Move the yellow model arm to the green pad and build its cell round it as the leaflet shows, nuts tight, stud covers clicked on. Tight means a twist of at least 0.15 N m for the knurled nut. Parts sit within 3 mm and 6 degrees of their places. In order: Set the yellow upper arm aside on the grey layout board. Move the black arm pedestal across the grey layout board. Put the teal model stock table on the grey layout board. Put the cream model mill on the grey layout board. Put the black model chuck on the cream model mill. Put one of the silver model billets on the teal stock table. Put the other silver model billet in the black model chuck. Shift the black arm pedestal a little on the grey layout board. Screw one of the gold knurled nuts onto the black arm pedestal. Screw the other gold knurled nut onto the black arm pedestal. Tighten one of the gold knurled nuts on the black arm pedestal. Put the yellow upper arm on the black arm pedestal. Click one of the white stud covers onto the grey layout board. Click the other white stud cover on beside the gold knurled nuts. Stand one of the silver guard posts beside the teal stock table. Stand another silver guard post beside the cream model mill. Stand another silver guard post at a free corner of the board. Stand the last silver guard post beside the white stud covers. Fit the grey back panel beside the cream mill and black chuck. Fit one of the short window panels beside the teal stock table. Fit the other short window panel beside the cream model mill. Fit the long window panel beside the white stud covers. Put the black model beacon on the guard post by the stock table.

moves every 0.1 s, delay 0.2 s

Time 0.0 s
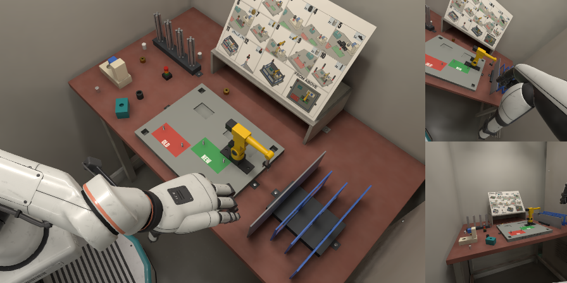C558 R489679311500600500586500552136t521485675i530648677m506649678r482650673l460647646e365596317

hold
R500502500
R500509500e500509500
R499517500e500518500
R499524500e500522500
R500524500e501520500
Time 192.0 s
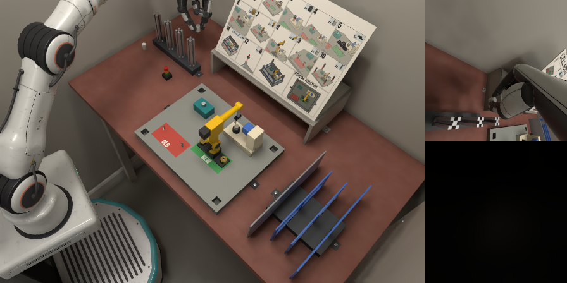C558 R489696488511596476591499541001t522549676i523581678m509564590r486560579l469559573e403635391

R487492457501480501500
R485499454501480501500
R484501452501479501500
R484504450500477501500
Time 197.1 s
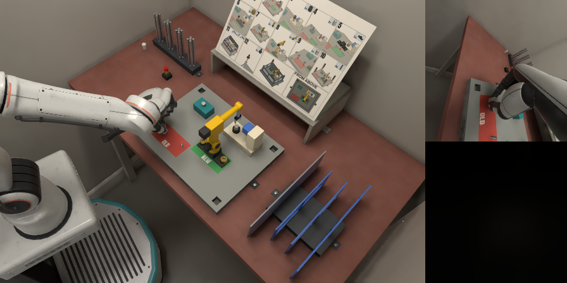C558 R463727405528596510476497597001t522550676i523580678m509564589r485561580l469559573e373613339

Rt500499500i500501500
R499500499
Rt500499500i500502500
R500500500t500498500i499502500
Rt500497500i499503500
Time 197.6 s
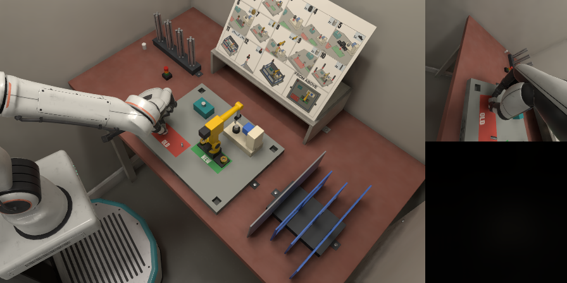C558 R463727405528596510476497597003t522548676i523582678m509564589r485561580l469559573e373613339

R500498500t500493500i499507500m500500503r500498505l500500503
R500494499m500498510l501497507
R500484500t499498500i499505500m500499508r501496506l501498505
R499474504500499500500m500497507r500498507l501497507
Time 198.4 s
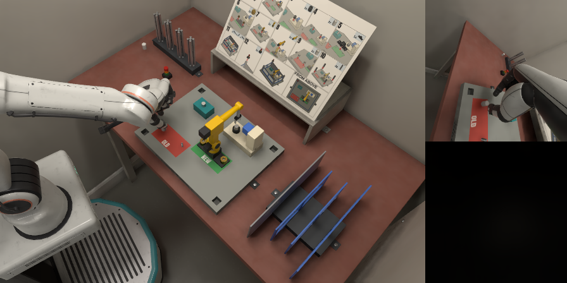C558 R460716414527596510470498595011t521543676i522591678m509559601r486557591l470556583e371614338

R485500559501487500500m500501502
R485501560501485500500
R485501558502485501500m500501502
R484501560502484501500
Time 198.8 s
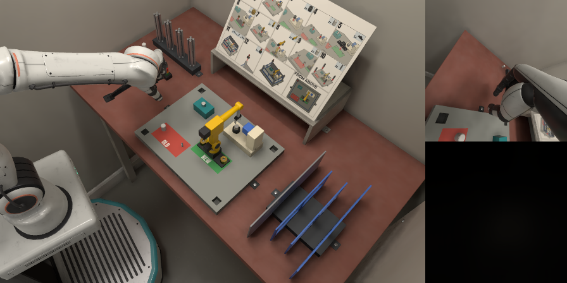C558 R455716437525596513454500589012t521543676i522591678m509560603r486557594l469555584e383614346

R485502559502484500500m500502502
R485502560502484501500
R485501560502485501500
R485501559501486500500
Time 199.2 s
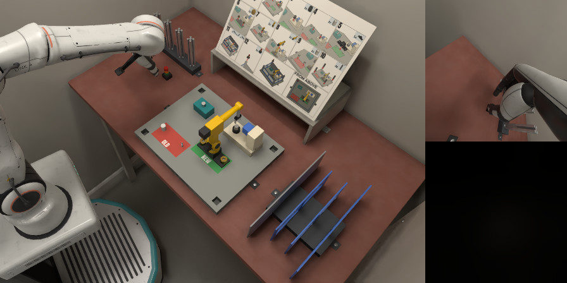C558 R447716467520596518433500574012t521543676i522591678m509562605r486557594l469555584e395618362

R485502561501486500500
R486503558502488501500
R487506553502490501500
R489510544502492500500
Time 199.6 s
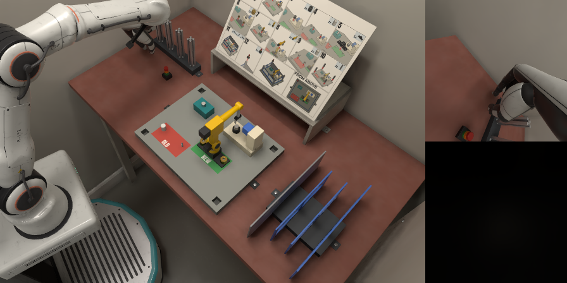C558 R441718493515597521419500559012t521543676i522591678m509562606r486557594l469555584e404629381

R493515527502495500500
R497516511502497500500
R499510502
R500503499
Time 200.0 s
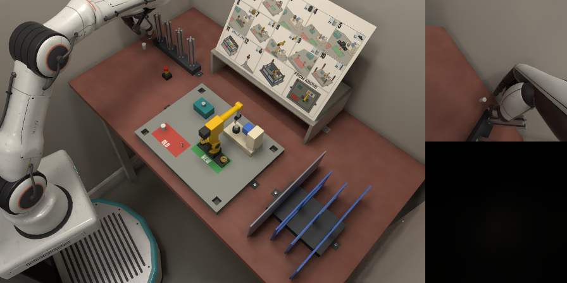C558 R437723506513597522415500552012t521543676i522591678m509562606r486557594l469555584e407638393

hold
hold
hold
hold
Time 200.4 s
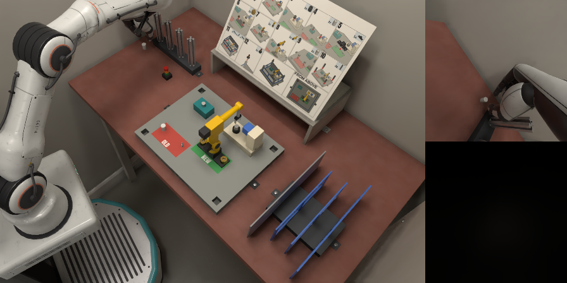C558 R437725507513596523414500551012t521543676i522591678m509562606r486557594l469555584e407638393

hold
R500498498
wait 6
R497508496
R495517493
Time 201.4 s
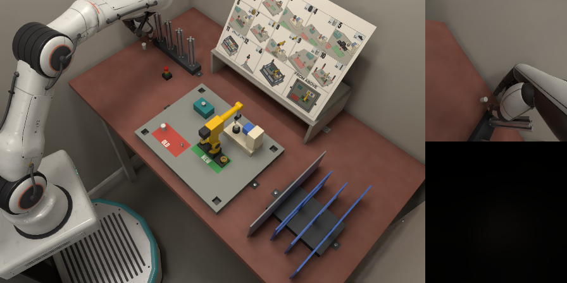C558 R437725506513596523414499551012t521543676i522591678m509562606r486557594l469555584e407638392

R496520494
R498516496
R499510498
hold
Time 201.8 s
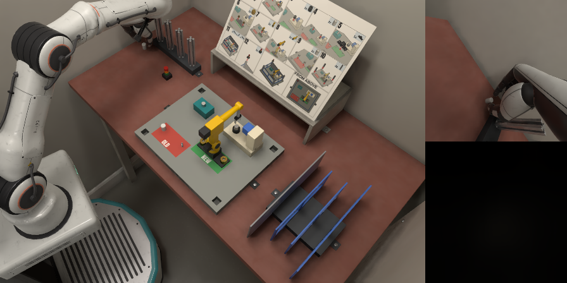C558 R436731505513596523414499552012t521543676i522591678m509562606r486557594l469555584e407638393

hold
hold
Rt500501500i500497500
Rt500504500i500495500
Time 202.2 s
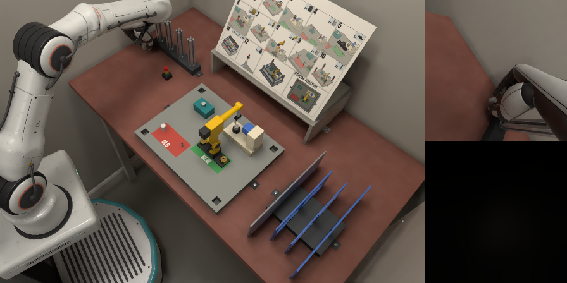C558 R436733505513596523414499551012t521543676i522591678m509562606r486557594l469555584e407638393

hold
Ri500495500
Rt500503500i501495500
Ri501495500
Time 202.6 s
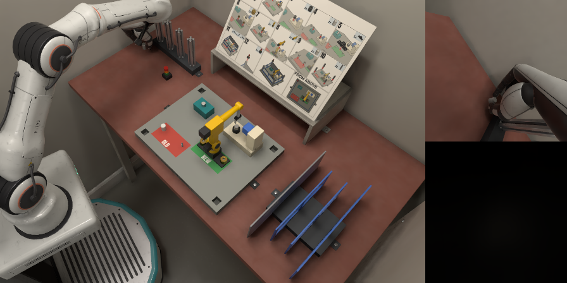C558 R436733505513596523414499551006t521546676i522585678m509562606r486557594l469555584e407638393

Rt500503500i501494500
Rt500503501i500499500
Rt500503499i500496498m500500499r500500499
Rt501507498i501493497m500500496r500501496l501501497
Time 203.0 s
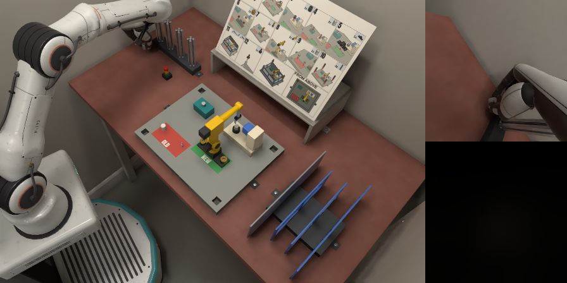C558 R436733505513596523414499551003t521548677i523582679m509562606r486557594l469555584e407638393

Rt501510496i502489496m500499495r500500496l501501496
Rm500500495r500500496
Rt501510497i502489497m500500495r500500496l501501496
Rm500500496r500500496
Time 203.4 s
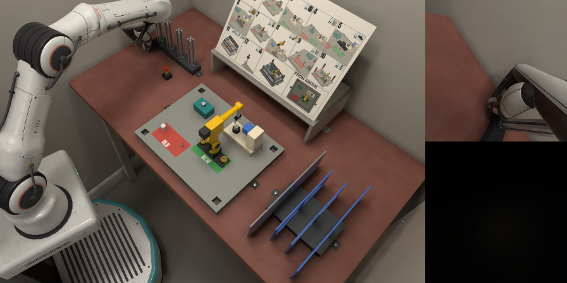C558 R436733505513596523414499551001t521550676i523581678m509562600r486557589l470556581e407638393

R500496498m500500496r500501496l501501497
R500488496500501500500m500500496r500501496l500501497
R502480491500503500500
R508476475500506500500m500500496r500501496l500501497
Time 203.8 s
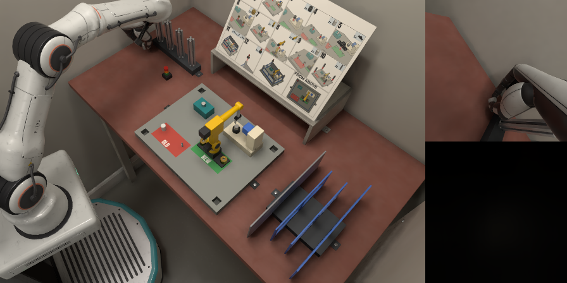C558 R436730504513596523415499553001t521549676i523580678m509562595r486558585l470558576e407637392

R515478457500509500500m500500496r500501496l500501497
R519484445500512500500
R521489440499514500500m500501497r499502498l500501498
R521492439499515500500
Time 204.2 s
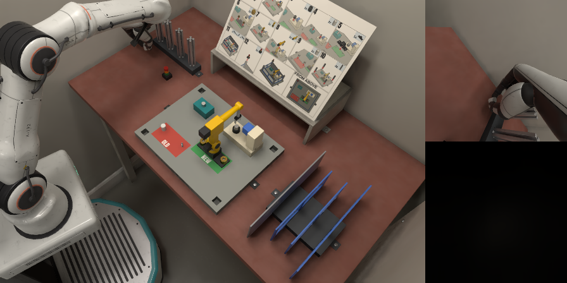C558 R442723488516596522422499563001t521549676i523580678m509563591r486559581l469559573e403627378

R521493438499516500500
R521493440498516500500
R522493439498517500500
R521493440498518500500
